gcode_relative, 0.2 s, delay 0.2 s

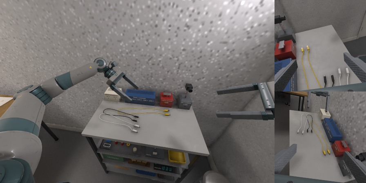R 574 -203 319, 24 79 -57, 97 -17 17, 128. L 618 228 229, 3 -79 -62, -100 -3 0, 128. Base. Head 20 36. Camera 138 30 626, 76 27 -60, 33 -94 0

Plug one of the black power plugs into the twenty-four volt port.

T1 G91 G1 X8.1 Y-2.1 Z-14.1 A-2.9 B1.6 C-0.4 S128.0
